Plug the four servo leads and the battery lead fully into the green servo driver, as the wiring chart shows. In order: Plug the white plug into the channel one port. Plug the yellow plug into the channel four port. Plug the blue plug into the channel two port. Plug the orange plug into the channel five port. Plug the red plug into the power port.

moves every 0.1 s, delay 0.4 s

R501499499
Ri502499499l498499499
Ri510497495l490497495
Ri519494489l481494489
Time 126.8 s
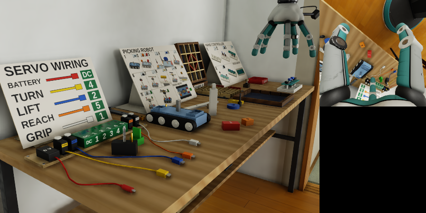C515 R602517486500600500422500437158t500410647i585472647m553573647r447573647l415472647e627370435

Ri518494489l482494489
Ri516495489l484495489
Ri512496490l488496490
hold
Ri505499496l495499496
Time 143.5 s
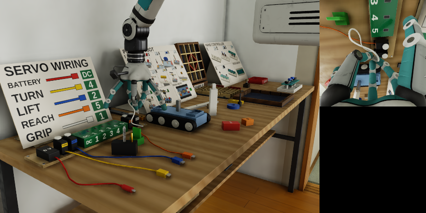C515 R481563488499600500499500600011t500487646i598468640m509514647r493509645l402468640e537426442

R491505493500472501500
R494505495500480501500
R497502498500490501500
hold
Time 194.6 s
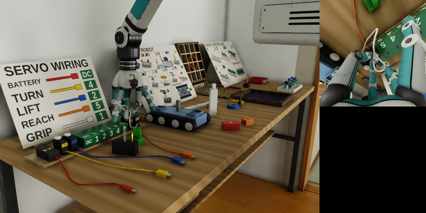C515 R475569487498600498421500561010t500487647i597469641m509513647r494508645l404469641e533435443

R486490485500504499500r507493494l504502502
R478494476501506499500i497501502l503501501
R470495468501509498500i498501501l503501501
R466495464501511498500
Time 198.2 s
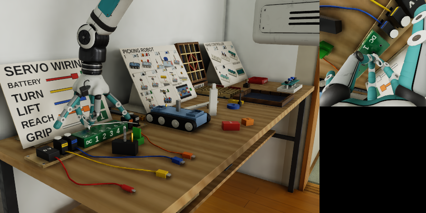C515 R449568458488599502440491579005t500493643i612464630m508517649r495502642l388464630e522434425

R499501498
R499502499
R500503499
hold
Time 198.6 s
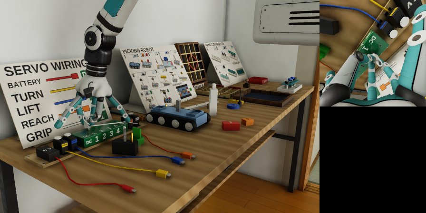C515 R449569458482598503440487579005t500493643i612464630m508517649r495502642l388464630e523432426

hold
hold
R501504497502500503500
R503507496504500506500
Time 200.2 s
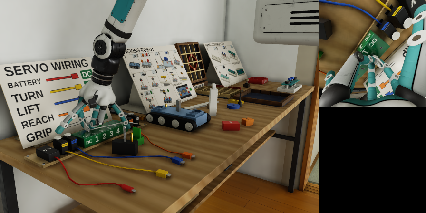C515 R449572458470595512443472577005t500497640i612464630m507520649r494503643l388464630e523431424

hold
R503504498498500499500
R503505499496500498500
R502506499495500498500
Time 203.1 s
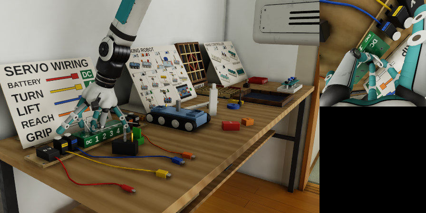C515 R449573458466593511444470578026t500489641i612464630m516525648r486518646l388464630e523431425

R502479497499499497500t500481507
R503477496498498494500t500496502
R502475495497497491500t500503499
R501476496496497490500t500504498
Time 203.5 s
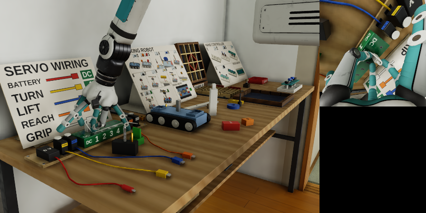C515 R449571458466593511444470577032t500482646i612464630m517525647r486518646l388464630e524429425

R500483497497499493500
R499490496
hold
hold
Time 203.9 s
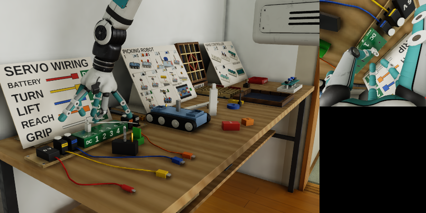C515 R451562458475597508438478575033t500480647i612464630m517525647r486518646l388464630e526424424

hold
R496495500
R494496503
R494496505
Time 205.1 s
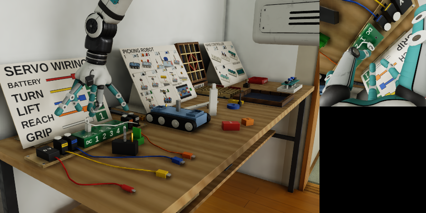C515 R447560461479598506437482575033t500480647i612464630m517525647r486518646l388464630e525426426

hold
R501498499500509499500t500498500i501500499m499498500l499500499
R501497497499519497500m497495500
R500496496497528496500t500498500
R500496496496535495500m497495500
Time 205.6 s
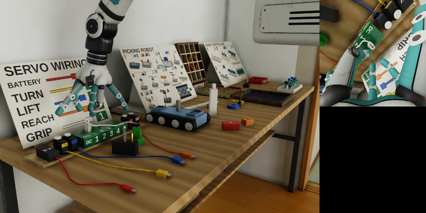C515 R448560462479598505437482576033t500480647i612464630m517525647r486518646l388464630e526426426

R499497495496541495500l500500501
R499498495495544495500
R500499495494544496500l500500501
R500499496494542497500
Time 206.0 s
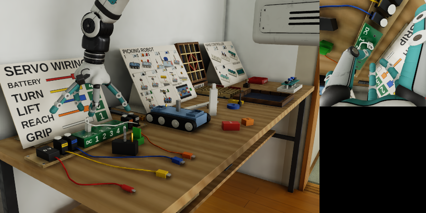C515 R448559462484598508457486589032t500478647i613464629m515521647r486518646l388464629e525427425

R501500496495534498500
R501502497496525499500
R501504498497516500500l499499498
R501506499498509500500
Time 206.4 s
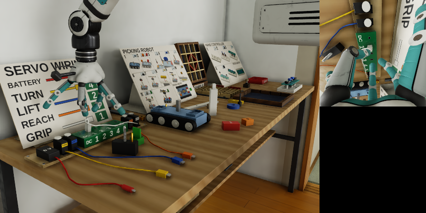C515 R447559460496600506517494598030t500477647i613464629m514519647r486518646l387463629e522432423

R502508500499504500500l498499498
R501509500500502500500l498499498
R501511500
R502512500l498500498
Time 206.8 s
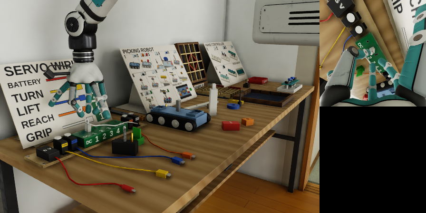C515 R447560458500600501552499585030t500477647i613464629m514518647r486518646l389464631e521435424

R502512500l497500497
R502511500l497499497
R501506499
Rl498499497
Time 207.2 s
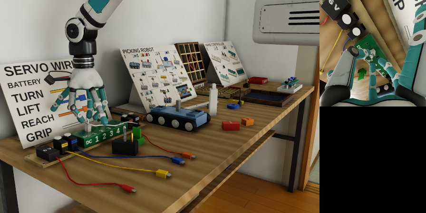C515 R447565458501600500557500582030t500477647i613464629m514518647r486518646l389464631e520439425

Rl497499497
R502499500
Rt500502500m499498500r501499500l497499497
Rt500505500m497496500r503497500
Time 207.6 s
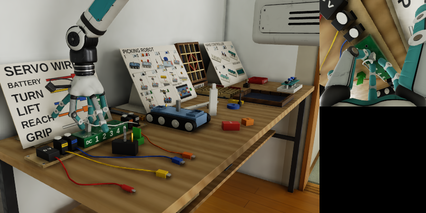C515 R447569458501600500557500582030t500477647i613464629m514518647r486518646l389464631e520442425

Rm497496500
Rt500505500m496495500r503496500
Rt500505500m496495500r503496500
Rt500505500m496495500r503496500
Rt500505500m496495499r503496500
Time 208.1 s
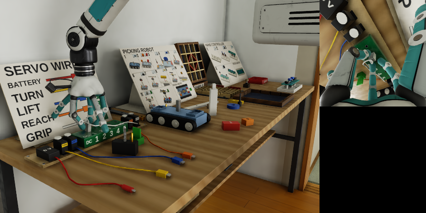C515 R447569458500600500557500582027t500479647i613464629m513517647r487517646l389464631e520442425

Rt500502500m496495499r503496500
Rt500500499m499499499r503496500
Rt500503498m498497498r501499499
Rt500514492i498500502m493489492r506491493l500500499
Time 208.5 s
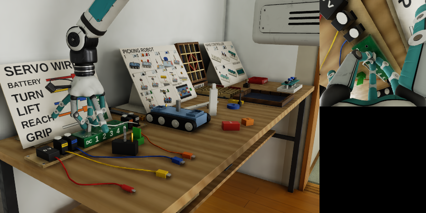C515 R447569458500600500557500582014t500486647i613464629m508512648r491513647l389464631e520442425

Rt500525484i496501504m487481485r511484486l502501502
Rt500531478i494502505m483476480r515478481l505502504
Ri494502505r515479482l506502505
Rt500529478i494502505l506502505
Ri494502505l506502505
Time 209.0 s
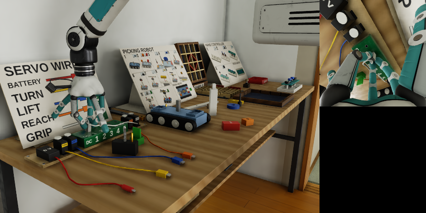C515 R447569458500600500557500582010t500486647i613464629m507511647r493510647l390464631e520442425

Ri494502504r514479482l504501503
Ri494502504
Ri494502504
R502497500i493502504
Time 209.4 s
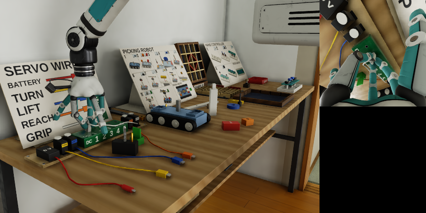C515 R447570458500600500557500582007t500489646i606466635m506510647r494510646l396466637e520443425

hold
Ri493502504
Ri494502503
hold
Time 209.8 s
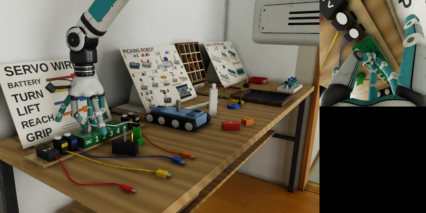C515 R447570458500600500557500582007t500488646i599468639m506510647r494510646l400467640e520442425

hold
R501499501499500498500
R501501501497500497500
R501503501496500496500
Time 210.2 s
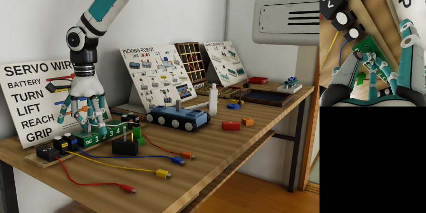C515 R447570458500600500557500582007t500488646i592470644m506510647r494510646l400467640e520442425

R502505501496500496500
hold
hold
hold
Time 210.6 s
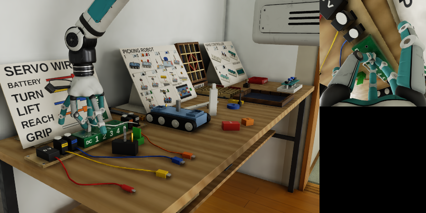C515 R447570458502600498557500582007t500489646i589471645m506510647r494510646l400467640e520445426

R504505499
hold
R504506499
hold
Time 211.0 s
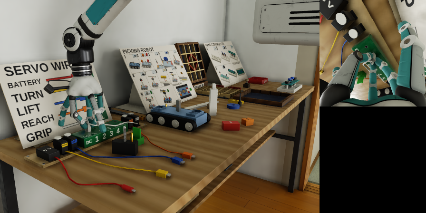C515 R447570458505600495557501582007t500489646i589471645m506510647r494510646l400467640e519449426

R504506499
hold
hold
R503503500
R502500500
R502499500
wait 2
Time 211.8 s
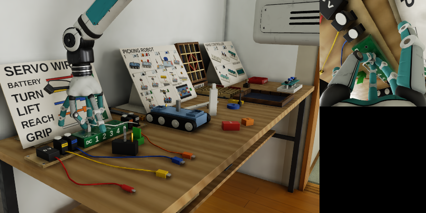C515 R447570458505600495557501582007t500489646i589471645m506510647r494510645l400467640e519449426

Rt500525481i502499499m487479483r512482485
Rt500512491i510497494m495490492r505492493l496499497
Rt500495498i516495490m504503498r496504499l489497491
Rt500489501i518494488m507508500r493508501
Rt500489501i516495489m508509501r492509502
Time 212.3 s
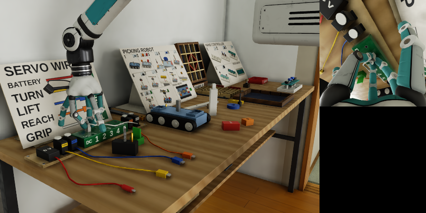C515 R447570458506600495557501582007t500489646i589471645m506510647r494510646l400467640e519449426

Rt500491502l493498494
Rt500497501m503503501r498503501l496499496
R501499500l497499497
Rt500501500m499500500
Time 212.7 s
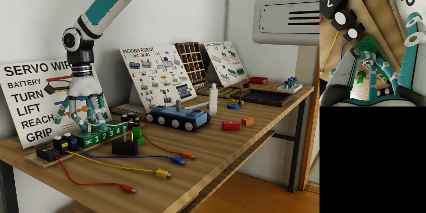C515 R447570459506600495557501582019t500482645i605466635m510514645r490514645l392465634e519449426

hold
hold
Rt500501500
hold
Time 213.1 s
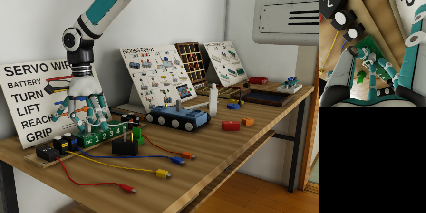C515 R447570459506600495557501582031t500476647i613463629m514519647r486519647l388464630e519449426

hold
R501499499
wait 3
R501490500
R501481500
R500474499
R501473497
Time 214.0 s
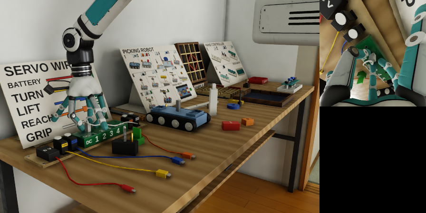C515 R447570458506600495557501582030t500477647i613463629m513519647r486519647l388464630e519449426

R505475491
R512479485
R524484475501499500500
R535488466501498501500
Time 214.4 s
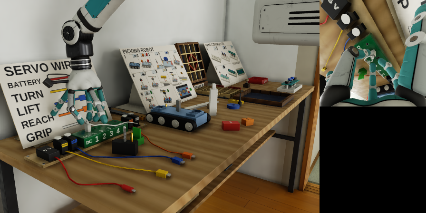C515 R447564458506600495557501582030t500477647i613463629m513519647r486519647l388464630e520444426

R541495460501498501500
R543501459501499501500
R543507458501499501500
R543510458501498501500
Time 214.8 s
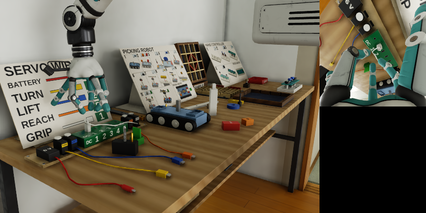C515 R451555452506600495557501582030t500477647i613463629m513519647r486519647l388464630e522430423

R543512458500498501500
R543513458500498501500
R542516460501499501500
R541520462501499501500
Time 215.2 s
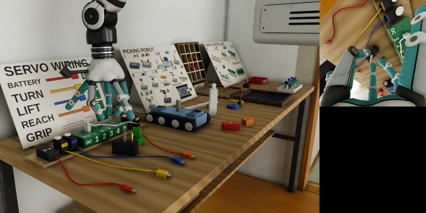C515 R466555437504600497555500583030t500477647i613463629m513519647r486519647l388464630e527414415

R536523466500498501500
R531522471500498501500
R524518478
R518513484
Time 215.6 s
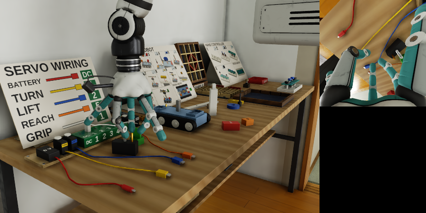C515 R484561419502600499553500585030t500477647i613463629m513519647r486519647l388464629e529408407

R510506491500500500500
hold
hold
hold
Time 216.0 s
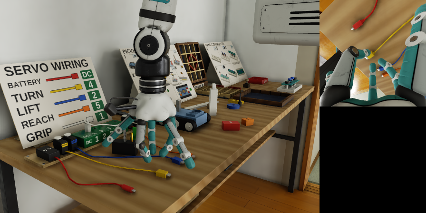C515 R499571405500600500551500586030t500477647i613463629m513519647r486519647l388464629e526410401

hold
hold
hold
R504506505500498500500
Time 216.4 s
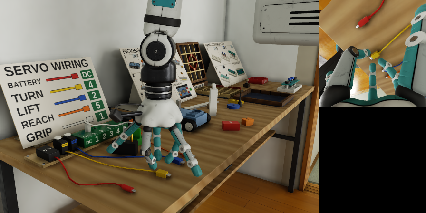C515 R501573402500600500551500586030t500477647i613463629m513519647r486519647l388464629e525411399

R506513509500496500500
R506514509500496500500
R505511506500497501500
R503509503
R502508501
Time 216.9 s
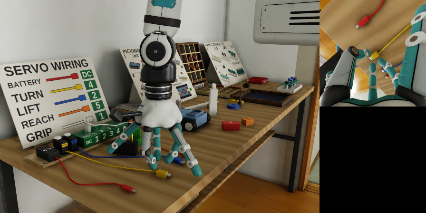C515 R502574403501600500550500587030t500477647i613463629m513519647r486519647l388464629e525412400

R501507501
R501507500
hold
R502502500
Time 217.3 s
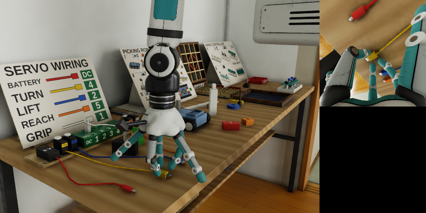C515 R503580406500600500546500589030t500477647i613463629m513519647r486519647l388464629e522417403

Rt500499500
Rm501499500
Rt500501500m500498500r501499500
Rt500504500m498496500r503496500
